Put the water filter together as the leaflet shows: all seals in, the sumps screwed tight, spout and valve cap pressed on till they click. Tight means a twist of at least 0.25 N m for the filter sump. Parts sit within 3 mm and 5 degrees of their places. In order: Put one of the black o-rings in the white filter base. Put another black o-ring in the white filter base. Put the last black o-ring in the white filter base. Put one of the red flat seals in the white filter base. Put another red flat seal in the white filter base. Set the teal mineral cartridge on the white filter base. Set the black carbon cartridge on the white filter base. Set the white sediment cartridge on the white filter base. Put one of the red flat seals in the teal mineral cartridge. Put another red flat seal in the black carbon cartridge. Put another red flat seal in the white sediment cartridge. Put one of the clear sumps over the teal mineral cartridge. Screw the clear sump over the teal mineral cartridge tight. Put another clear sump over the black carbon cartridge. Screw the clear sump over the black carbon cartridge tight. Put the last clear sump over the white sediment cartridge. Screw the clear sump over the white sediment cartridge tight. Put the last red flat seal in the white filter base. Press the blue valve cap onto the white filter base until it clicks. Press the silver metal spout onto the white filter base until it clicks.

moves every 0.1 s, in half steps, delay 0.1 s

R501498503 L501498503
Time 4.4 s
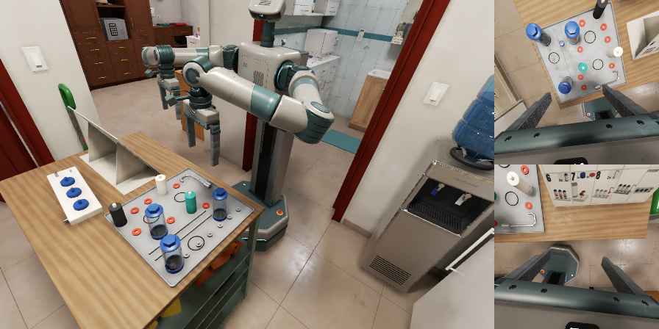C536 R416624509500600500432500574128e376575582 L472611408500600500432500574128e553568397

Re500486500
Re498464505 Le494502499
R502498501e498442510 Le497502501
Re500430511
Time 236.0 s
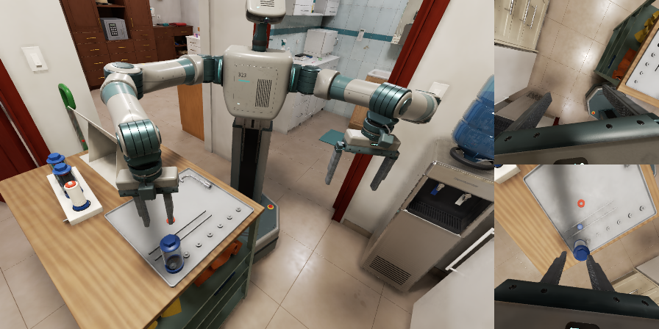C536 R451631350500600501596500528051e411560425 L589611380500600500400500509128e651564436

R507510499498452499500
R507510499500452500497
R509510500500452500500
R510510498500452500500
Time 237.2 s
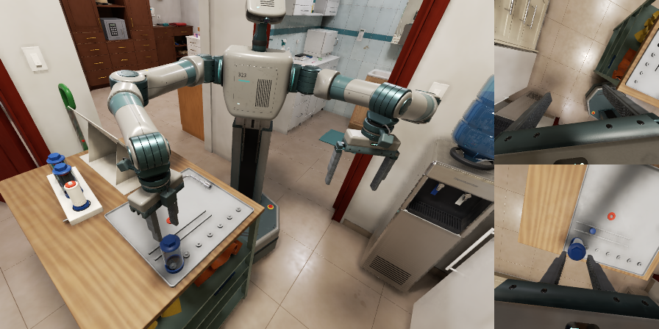C536 R456638348500600500541500591052e415565423 L589611380500600500400500509128e651564436

R502520501500474500500
R502530501
R501528503
R501518503
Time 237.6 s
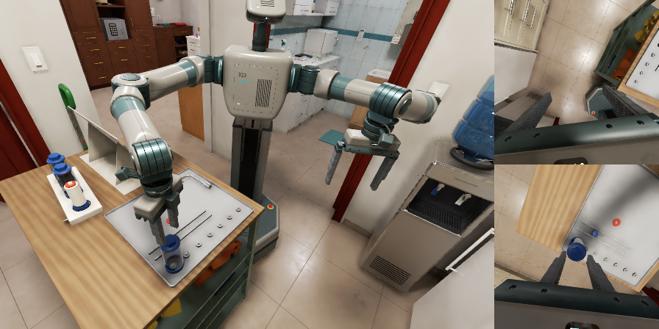C536 R456642348500600500530500595052e416567423 L589611380500600500400500509128e651564436

hold
hold
hold
R497510503501502498500
R495520502501506498500
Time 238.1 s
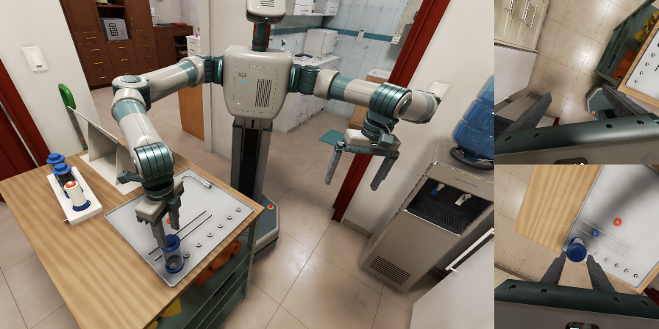C536 R457643348500600500530500595052e416568423 L589611380500600500400500509128e651564436

R495532502
R497532503
R500526504
R500516504
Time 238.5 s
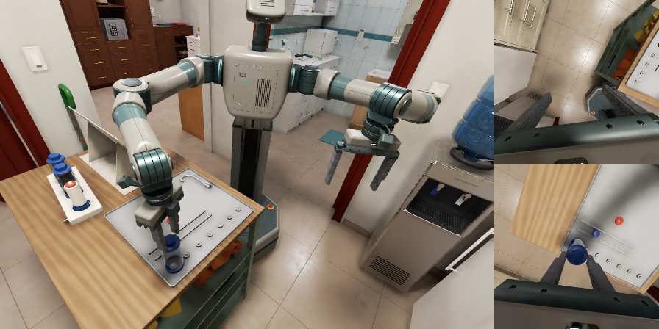C536 R456647347500600501532499595052e416570423 L589611380500600500400500509128e651564436

hold
hold
hold
R498498504498500499481
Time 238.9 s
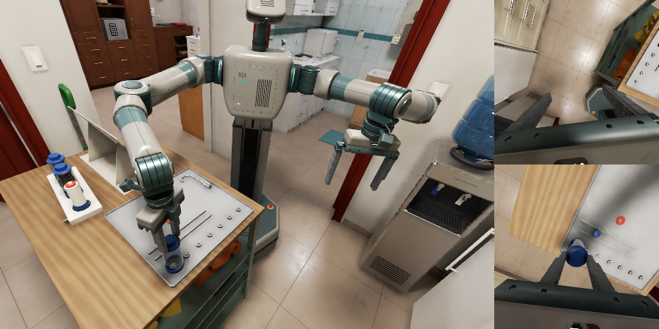C536 R456650348500600501532499595052e417572423 L589611380500600500400500509128e651564436

hold
hold
R499500502500500500500
R499494502500500500494
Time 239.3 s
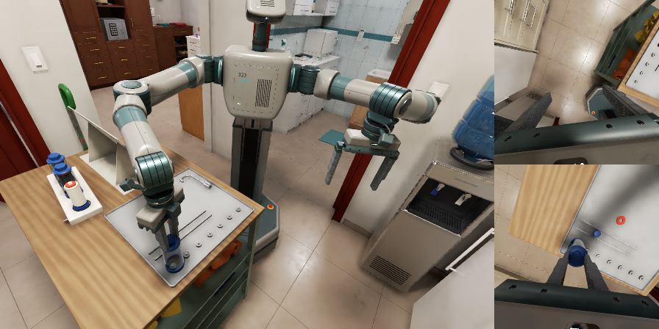C536 R456650348500600500532500595037e416572423 L589611380500600500400500509128e651564436

R499482502
R498466504
R498450504500500500500
R498448505
